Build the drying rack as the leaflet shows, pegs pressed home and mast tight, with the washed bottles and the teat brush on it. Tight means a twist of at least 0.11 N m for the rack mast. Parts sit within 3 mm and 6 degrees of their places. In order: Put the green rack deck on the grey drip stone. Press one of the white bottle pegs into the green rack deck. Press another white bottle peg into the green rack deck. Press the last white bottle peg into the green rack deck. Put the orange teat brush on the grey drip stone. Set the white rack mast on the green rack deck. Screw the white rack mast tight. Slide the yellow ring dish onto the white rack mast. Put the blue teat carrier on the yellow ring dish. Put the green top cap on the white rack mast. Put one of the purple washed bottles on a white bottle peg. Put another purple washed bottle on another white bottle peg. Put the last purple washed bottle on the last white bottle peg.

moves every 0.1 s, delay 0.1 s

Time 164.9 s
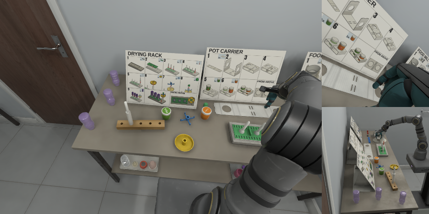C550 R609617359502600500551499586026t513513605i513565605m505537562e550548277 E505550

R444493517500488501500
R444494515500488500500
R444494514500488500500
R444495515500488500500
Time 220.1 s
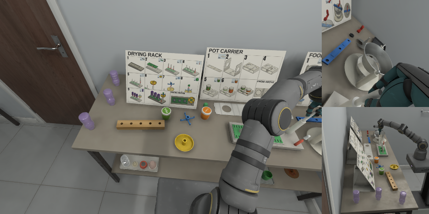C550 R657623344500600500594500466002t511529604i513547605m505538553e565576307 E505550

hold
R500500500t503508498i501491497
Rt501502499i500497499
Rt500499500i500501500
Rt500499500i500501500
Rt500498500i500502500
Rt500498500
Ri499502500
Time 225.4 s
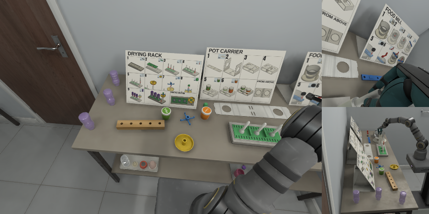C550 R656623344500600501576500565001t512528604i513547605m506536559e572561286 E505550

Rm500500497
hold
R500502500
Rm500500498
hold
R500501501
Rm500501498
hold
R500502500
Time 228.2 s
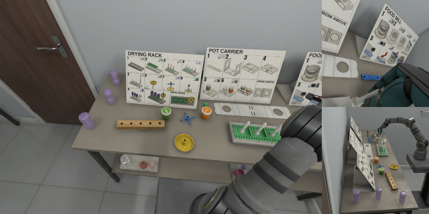C550 R656623344500600501582500557002t512528604i513547605m506538553e572561287 E505550

R500501501499535500500
R500501500500538500500
R501501500500539499500
R501502500499540499500
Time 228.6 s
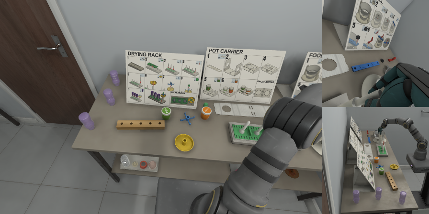C550 R657623344499600501597501523001t510528604i513547605m506538553e566564296 E505550

R500502500499540499500
R500501500499540499500t505512497
R500501500499537499500
R500501500499526500500
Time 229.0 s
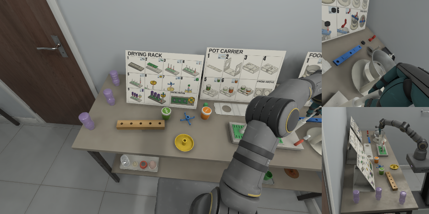C550 R658624344500600500597500477001t511528604i513547605m506538553e565573305 E505550

hold
hold
hold
R500500500i502489496
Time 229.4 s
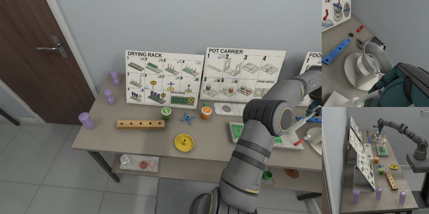C550 R657623344500600500594500466001t511528604i513547605m506538553e566576307 E505550

Rt502506498i501495498
Rt500499500i500501500
hold
Rt500498500i499501500
Rt500498500i499502500
Rt501498500
Ri500502500
Rt501500500i500502500m500499502
Ri500502500m500500504
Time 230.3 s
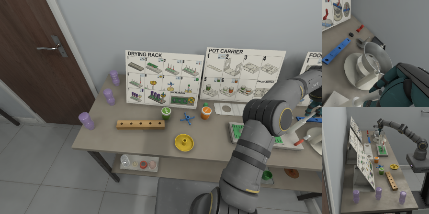C550 R657623344500600500594500466007t511525604i513551605m506537553e566576307 E505550

Rt501501500m500498505
Rm500500506
Rm499500504
Rm499501504
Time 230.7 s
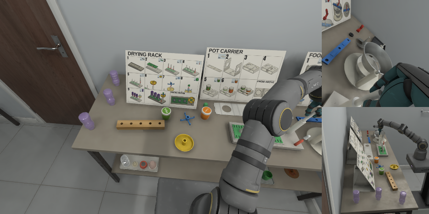C550 R657623344500600500594500466006t512525604i513553605m506536559e566576307 E505550

hold
Rm500500503
Rm500500503
hold
hold
R500500501
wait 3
R500500501500493500500
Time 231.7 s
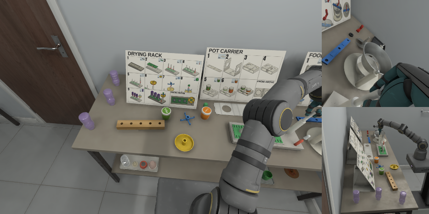C550 R657623344500600500594500467006t512526604i513553606m505536563e566576307 E505550

R500500501500481500500
R500500501500469500500
R500500501500463500500
R500500501500461500500m500501500
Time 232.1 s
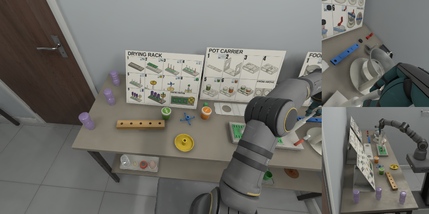C550 R657623344500600500600500495006t512526604i513553606m505536563e564569302 E505550

R500500501500461500500
R499500500500462500500
R499499500500463500500m501500500
R499499500500464500500
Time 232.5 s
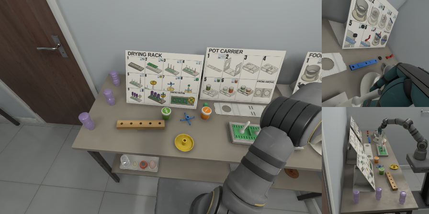C550 R656623344500600499590501544007t512526604i513553605m506537562e567562293 E505550

R500499501501467500500
R500499501501478499500
hold
R500500501500497500500
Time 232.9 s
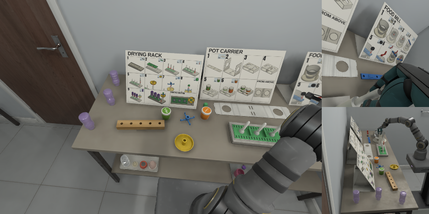C550 R656623344500600500577500564007t512526604i513553605m506537562e572561286 E505550

hold
hold
Rm499499501
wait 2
Rt500504500i500496500
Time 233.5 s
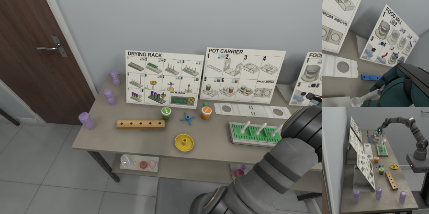C550 R656623344500600500576500565006t512526604i513552605m505536563e572561286 E505550

Rt500505500i500495500
Rt501505500i501494500
Rt501500500i501495500
Rt501505498i501495498m500500499
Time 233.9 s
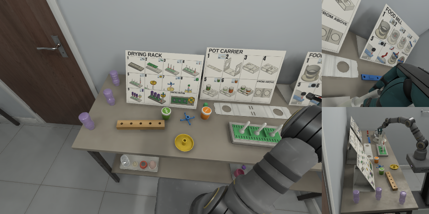C550 R656623344500600500576500565002t512528605i513549606m505536563e572561286 E505550

Rt501510497i501490496m500500498
R500501500t501513496i502488495m500500497
R500501500t501509498i502491497m500500497
R500502500t501506498i501494498m500500497
Ri501495498m500500497
Ri501494498
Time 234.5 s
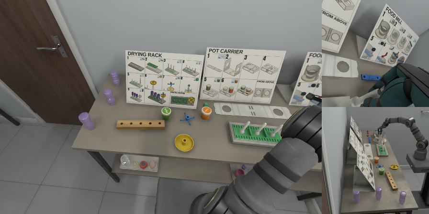C550 R656623344500600500576500565001t513529604i514549605m505536557e573561286 E505550

Rt501508498i501492497m500500497
Rt501509498i501491497
R500502501t501510497i501490496m500500497
Rt501511496i502489496
Rt501512496i502488496m500501498
R500501501
Rm500501499
hold
